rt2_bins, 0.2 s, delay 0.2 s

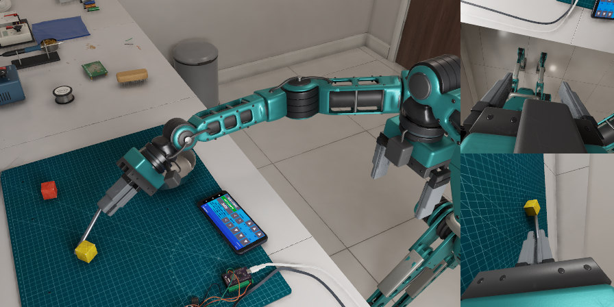R 777 -361 57, 88 18 -45, 44 9 89, 8. L 345 -32 198, 0 0 -100, 0 -100 0, 94. Camera 837 321 726, -34 -69 -64, -89 45 -1

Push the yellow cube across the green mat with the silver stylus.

0 123 133 128 128 128 140 255 128 128 128 128 128 128 0
